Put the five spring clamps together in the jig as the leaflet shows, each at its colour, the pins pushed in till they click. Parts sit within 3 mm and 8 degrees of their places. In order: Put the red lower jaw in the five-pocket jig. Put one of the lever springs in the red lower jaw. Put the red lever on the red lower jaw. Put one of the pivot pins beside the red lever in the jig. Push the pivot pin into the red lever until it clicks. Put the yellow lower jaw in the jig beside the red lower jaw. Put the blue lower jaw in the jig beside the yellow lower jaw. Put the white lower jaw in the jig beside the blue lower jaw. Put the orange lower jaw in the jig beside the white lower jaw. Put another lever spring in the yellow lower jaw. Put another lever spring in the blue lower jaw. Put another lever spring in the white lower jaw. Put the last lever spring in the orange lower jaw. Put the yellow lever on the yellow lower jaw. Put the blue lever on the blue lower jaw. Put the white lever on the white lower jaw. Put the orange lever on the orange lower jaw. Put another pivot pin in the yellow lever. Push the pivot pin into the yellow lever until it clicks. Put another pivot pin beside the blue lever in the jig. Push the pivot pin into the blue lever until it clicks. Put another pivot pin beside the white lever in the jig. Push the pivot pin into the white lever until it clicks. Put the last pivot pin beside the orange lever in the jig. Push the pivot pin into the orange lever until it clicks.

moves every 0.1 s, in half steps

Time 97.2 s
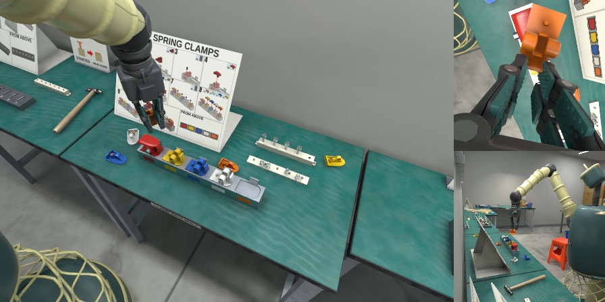C551 R458611362499600501587500550017e453493259

R610492446498472498500
R609496448498472498500
R610502446498474498500e555546434
R612510447498474498500
R609518448500472498500
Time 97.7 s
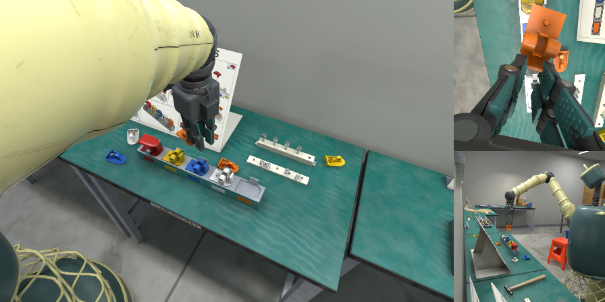C551 R489612347500600500571500570017e468505240

R607526450500472498500
R605534448498474498500e548554455
R603546449498476498500e547558461
R599558453500476498500e543558468
R585570459500478498500e540556478
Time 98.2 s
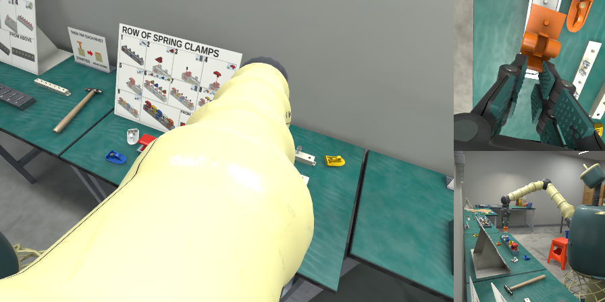C551 R516624334500600501552500585017e481521227

R570574464498482498500e536550487
R548566477498488498500
R524550492
R508530499
R502514500
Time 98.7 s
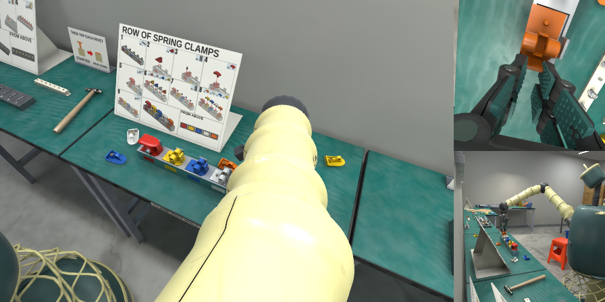C551 R525638329500600500546500589017e488529227

hold
hold
hold
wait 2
R499506506501500504500
R498510510503500509500
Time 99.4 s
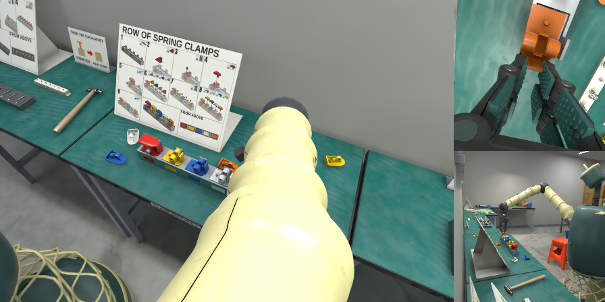C551 R525638330499600500546500589017e488530227

R500512510505500509500
R503510507505500507500
R500506502
R500504500
R502502500499500496500
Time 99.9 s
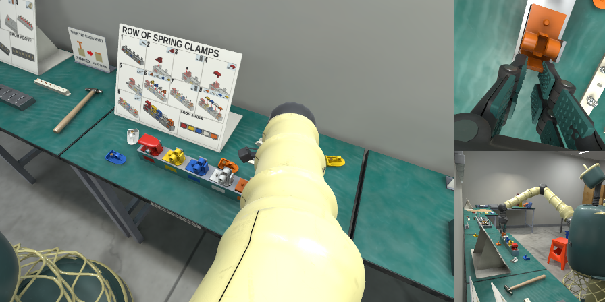C551 R526641331494600503546500589017e490534227

R502500500497500493500
R498498502495500491500
R496498501496500489500
hold
hold
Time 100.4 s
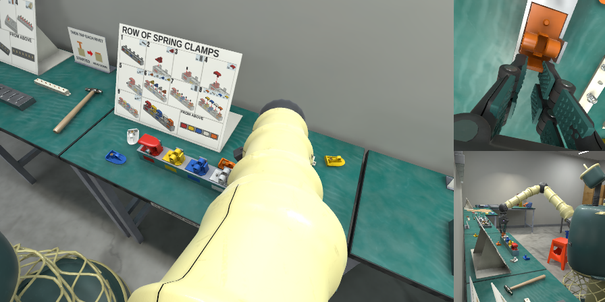C551 R525641331501600500545500589017e488530230

hold
R500500502498500500515
R500500502498500498510
hold
hold
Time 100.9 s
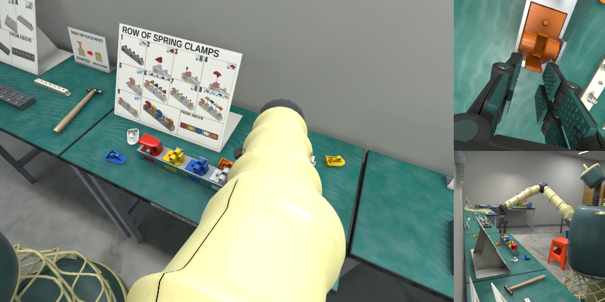C551 R526641331501600499545500589027e488529230

hold
hold
R498490500
R498482500
R498474500
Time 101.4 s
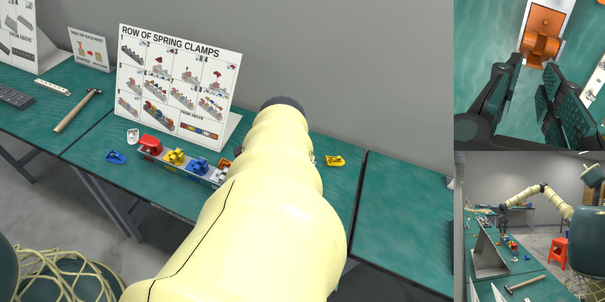C551 R526638331502600499545500589027e488529230

R498470502500500500497e495496491
R498460510499500496507e490486502
R501454520494500489500e484472524
R503462545486500475500e479458568
R504478567481500465500e472448615
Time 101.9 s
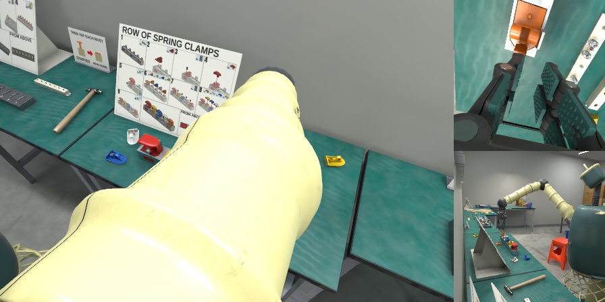C551 R526629338515599492546500589024e484523236

R504504580478500458500e479464634
R503522582477500456500e479480647
R506540578479500456500e468484665
R506550580479500456500e458494678
R502548565483498465500
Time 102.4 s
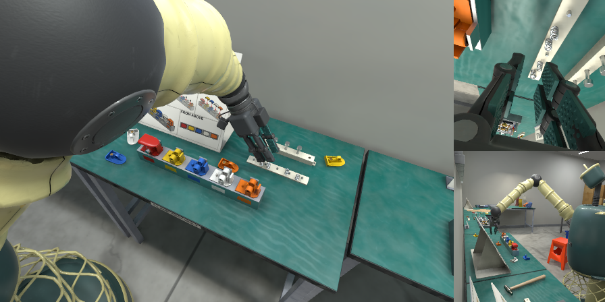C551 R528637359551582473546501589024e476517277

R500544538489498478500
R502532512496500487500
R501520504
hold
R498502500
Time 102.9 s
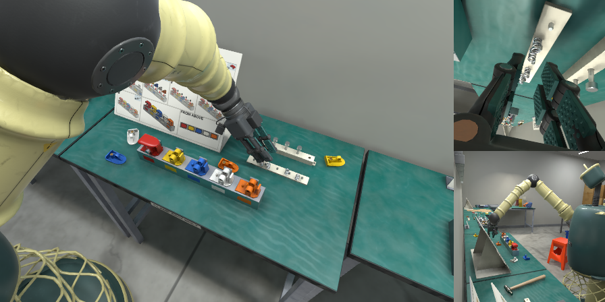C551 R528643363557577471546500589024e473519292

hold
hold
hold
R500508500
R500516500
R502522500
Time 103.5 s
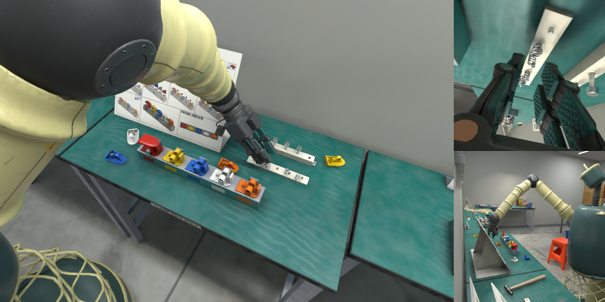C551 R528645363557577471546500589024e473520293

R500520500e509514507
R500514500
R500510500
R498506500
hold
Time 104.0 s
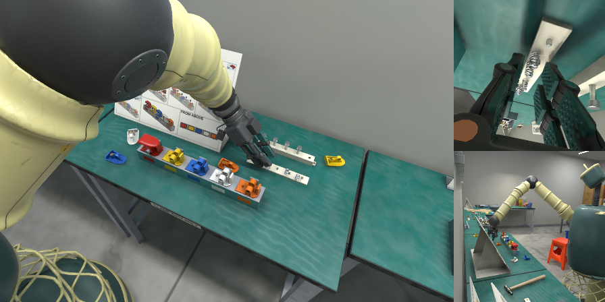C551 R528649363557577471546500589024e474522294

hold
R500500500498500500483
hold
hold
hold
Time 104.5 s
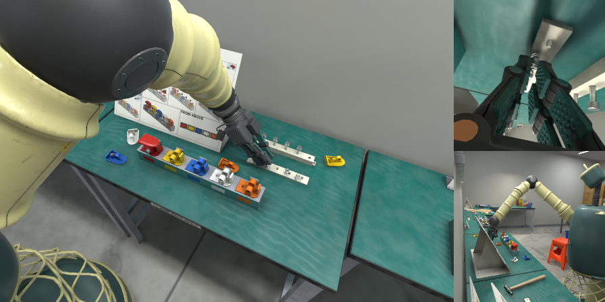C551 R528649363557576470546501589010e474522295

hold
R500498500500500500496
hold
hold
R498500500
R498498500
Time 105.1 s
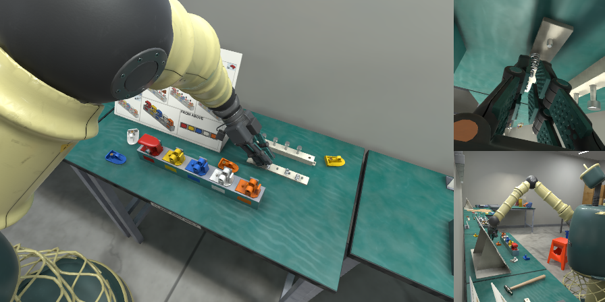C551 R528649363557577470546501589010e474522295

R500484500
R498468500
R494450499e492476476
R486436500e487470470
R463424502e472458471
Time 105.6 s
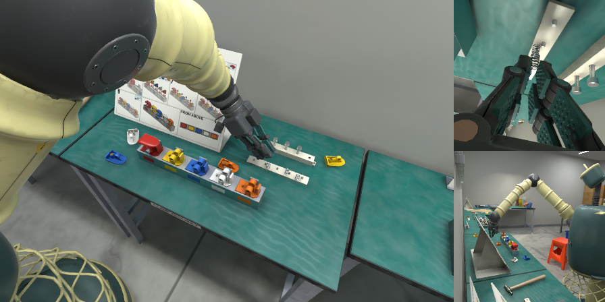C551 R527639362557577471545500589010e472517290

R436418506500500500500e459448475
R414430505e452448484
R400450503e451454492
R394470504e453462503
R390484503e456468509
